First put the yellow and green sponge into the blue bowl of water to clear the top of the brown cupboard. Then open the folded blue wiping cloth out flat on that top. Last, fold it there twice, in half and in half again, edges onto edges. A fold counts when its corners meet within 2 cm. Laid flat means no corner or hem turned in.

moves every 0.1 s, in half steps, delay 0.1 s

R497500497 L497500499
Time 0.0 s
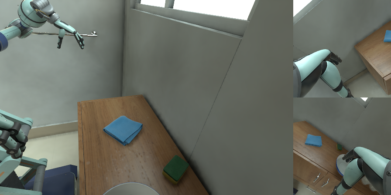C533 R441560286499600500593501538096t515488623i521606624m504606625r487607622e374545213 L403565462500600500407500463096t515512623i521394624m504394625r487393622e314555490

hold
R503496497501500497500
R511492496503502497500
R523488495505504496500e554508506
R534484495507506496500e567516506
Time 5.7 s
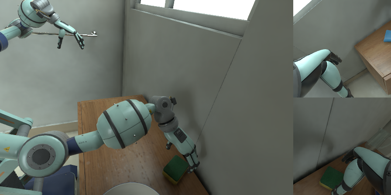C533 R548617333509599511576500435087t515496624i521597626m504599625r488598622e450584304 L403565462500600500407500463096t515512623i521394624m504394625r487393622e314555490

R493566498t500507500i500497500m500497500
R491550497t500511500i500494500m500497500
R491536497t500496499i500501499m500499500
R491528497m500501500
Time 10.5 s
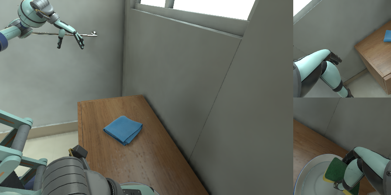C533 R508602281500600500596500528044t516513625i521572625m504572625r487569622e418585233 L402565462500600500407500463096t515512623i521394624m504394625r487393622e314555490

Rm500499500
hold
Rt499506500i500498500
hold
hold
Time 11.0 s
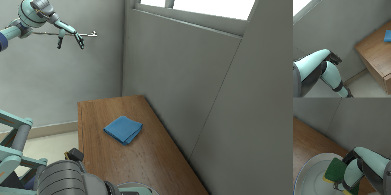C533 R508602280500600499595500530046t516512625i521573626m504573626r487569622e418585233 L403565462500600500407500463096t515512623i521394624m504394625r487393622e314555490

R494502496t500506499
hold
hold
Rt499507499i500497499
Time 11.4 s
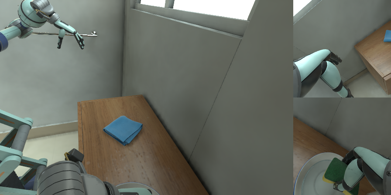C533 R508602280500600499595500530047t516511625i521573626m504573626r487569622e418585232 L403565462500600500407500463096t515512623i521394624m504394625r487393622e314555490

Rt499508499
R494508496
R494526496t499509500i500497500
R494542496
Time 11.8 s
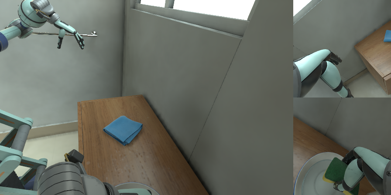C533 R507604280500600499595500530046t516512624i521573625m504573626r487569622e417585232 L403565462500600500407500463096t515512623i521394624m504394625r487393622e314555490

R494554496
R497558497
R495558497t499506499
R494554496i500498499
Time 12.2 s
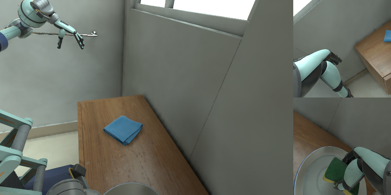C533 R508615280500600500595500530045t516513625i521573626m504573626r487569622e415588231 L403565462500600500407500463096t515512623i521394624m504394625r487393622e314555490

R494544496
R494530496t499506500
R495514497
Rt499508500i500497500m500498499
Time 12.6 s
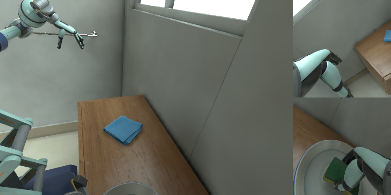C533 R507623280500600500595500530046t516512624i521573625m504573626r487569622e413590231 L403565462500600500407500463096t515512623i521394624m504394625r487393622e314555490

Rt500510499i500496499
Rt500511499
Rt500509500i500496500
hold
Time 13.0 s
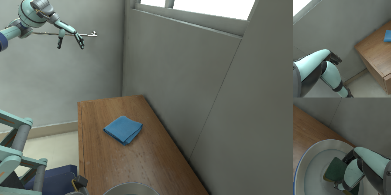C533 R507623280500600500595500530043t516514624i521572625m504572625r487569622e413591231 L403565462500600500407500463096t515512623i521394624m504394625r487393622e314555490

Rt499507500i500497500
Rt499502500i500503500m500504500r500504500
Rt499490501i500516501m500516501r500518501
Rt499482500i500524500m500524500r501527500
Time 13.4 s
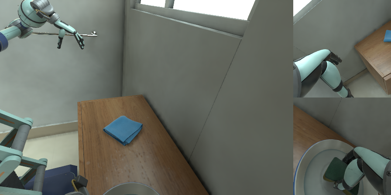C533 R507623280500600500595500530048t516512625i521575626m504575625r487572623e413591231 L403565462500600500407500463096t515512623i521394624m504394625r487393622e314555490

Rt499483499i500522499m500522499r501523499
Rt500490499m500513499r501515498
Ri500504499m500504499r500506498
hold
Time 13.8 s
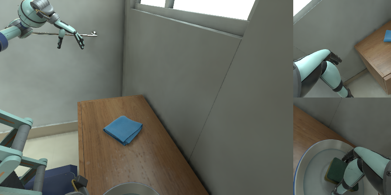C533 R507623280500600500595500530091t515494625i521600625m504600625r488599622e413591231 L403565462500600500407500463096t515512623i521394624m504394625r487393622e314555490

hold
hold
Rr500499500
Rm500500501
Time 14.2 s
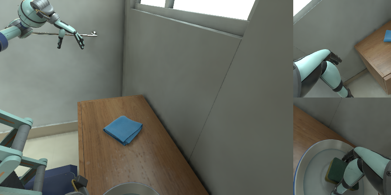C533 R507623280500600500595500530091t515494625i521599625m504599625r488600621e413591231 L403565462500600500407500463096t515512623i521394624m504394625r487393622e314555490

hold
hold
hold
hold
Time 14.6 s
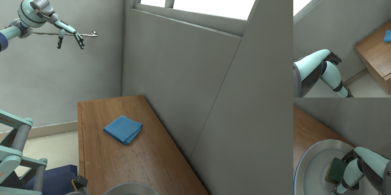C533 R507623280500600500595500530091t515494625i521599625m504599626r488600621e413591231 L403565462500600500407500463096t515512623i521394624m504394625r487393622e314555490

hold
hold
R494498496
R494480496
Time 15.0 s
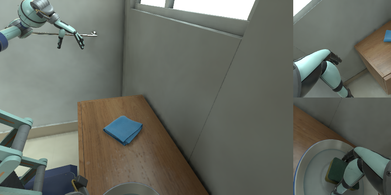C533 R507623280500600500595500530091t515494625i521599625m504599626r488600621e413591231 L403565462500600500407500463096t515512623i521394624m504394625r487393622e314555490

R495454497
R495426497
R494410502
R494414514502494499500
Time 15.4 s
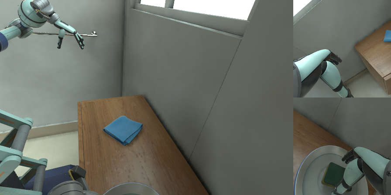C533 R507612280500600500595500530091t515494625i521599625m504599626r488600621e414588231 L403565462500600500407500463096t515512623i521394624m504394625r487393622e314555490

R491430532502486499500
R489458544500476500500
R489478550500470500500
R489492556500466500500
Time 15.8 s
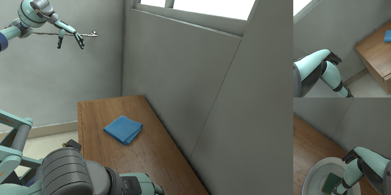C533 R506600288500600500591500542091t515494625i521599625m504599626r488600621e420585235 L403565462500600500407500463096t515512623i521394624m504394625r487393622e314555490

R487494565502464499500
R486496568502464499500
R487496569500464500500
R487496569500464500500
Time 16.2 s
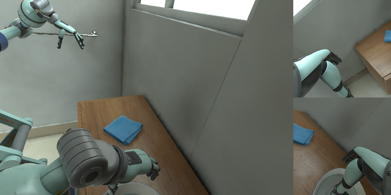C533 R504599302500600500577500564091t515494625i521599625m504599626r488600621e426588241 L403565462500600500407500463096t515512623i521394624m504394625r487393622e314555490

R486494568502464499500
R486496568502464499500
R487498565500464500500
R487500565500464500500
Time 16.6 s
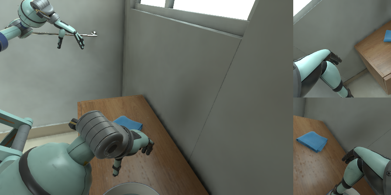C533 R502598316500600500557500582091t515494625i521599625m504599626r488600621e432590250 L403565462500600500407500463096t515512623i521394624m504394625r487393622e314555490

R489502562502464499500
R486504561502464499500
R485506564500464500500
R485512572500464500500
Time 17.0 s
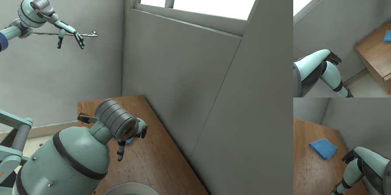C533 R500599330500600500533500594091t515494625i521599625m504599626r488600621e438591260 L403565462500600500407500463096t515512623i521394624m504394625r487393622e314555490

R485518578500464500500
R483522579502464499500
R483524577502464499500
R483526573500464500500
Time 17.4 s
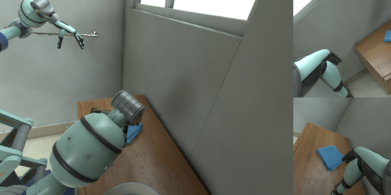C533 R497604346500600500507500600091t515494625i521599625m504599626r488600621e443593273 L403565462500600500407500463096t515512623i521394624m504394625r487393622e314555490

R483528573500464500500
R485528570500466500500
R485526566500468500500
R487518550501476497500
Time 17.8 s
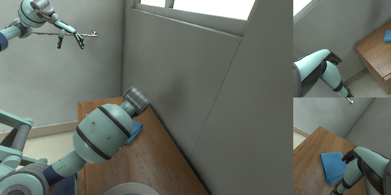C533 R494610362499600499481500598091t515494625i521599625m504599626r488600621e446593287 L403565462500600500407500463096t515512623i521394624m504394625r487393622e314555490

R488512535501482497500
R492506515
R495500504
R497498499500500500500
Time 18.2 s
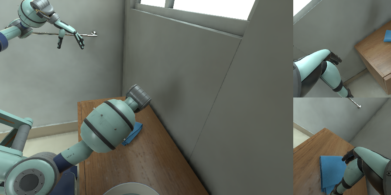C533 R493612368500600500471500596091t515494625i521599625m504599626r488600621e447593295 L403565462500600500407500463096t515512623i521394624m504394625r487393622e314555490

hold
hold
hold
hold
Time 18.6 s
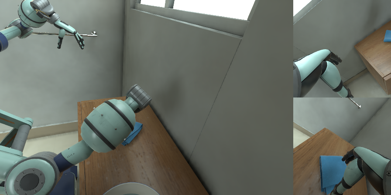C533 R493612368500600500470500596091t515494625i521599625m504599626r488600621e447593295 L403565462500600500407500463096t515512623i521394624m504394625r487393622e314555490

hold
R497496499
hold
hold
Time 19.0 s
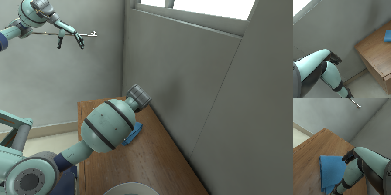C533 R493612368500600500471500596091t515494625i521599625m504599626r488600621e447592295 L403565462500600500407500463096t515512623i521394624m504394625r487393622e314555490

hold
hold
hold
hold
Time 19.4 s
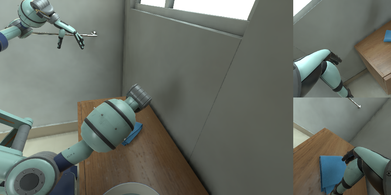C533 R493612368500600500470500596091t515494625i521599625m504599626r488600621e447592295 L403565462500600500407500463096t515512623i521394624m504394625r487393622e314555490

R496504501t500502500i500496501m500498500r500496500
R495510504t500505500i500492501m500494500r500492500
R496514506t500508500i500489500m500491500r500489500
R496516508t500510500i500490500m500490500r500489500
